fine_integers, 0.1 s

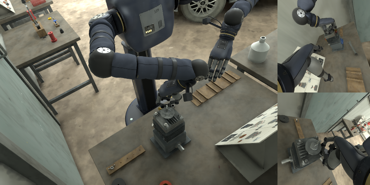R 451 -166 206, 0 0 -100, -74 -67 0, 0, tips 9 37 106, 26 55 108, 7 45 69, -10 41 62, -22 41 56. L 440 75 248, 3 -19 -98, -47 87 -18, 96, tips 15 14 122, 21 -109 123, 4 -109 124, -13 -109 121, -28 -107 100. Base. Camera 896 -456 894, -63 25 -74, 52 84 -16
45080,-16601,20571,-28714,12747,-61,0,865,3684,10576,2646,5548,10803,670,4493,6939,-1018,4098,6222,-2194,4074,5581,44003,7535,24760,7539,-30236,2967,9600,1532,1443,12171,2132,-10851,12314,372,-10886,12388,-1284,-10941,12078,-2789,-10676,9999,0,0,0

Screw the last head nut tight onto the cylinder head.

45078,-16582,20571,-28710,12746,-63,0,1411,4118,10434,2315,4990,10601,670,4492,6860,-1020,4097,6189,-2177,4075,5589,43995,7535,24759,7539,-30236,2967,9600,1535,1454,12168,2137,-10846,12316,368,-10890,12383,-1281,-10959,12072,-2806,-10716,9942,-2,2,-2
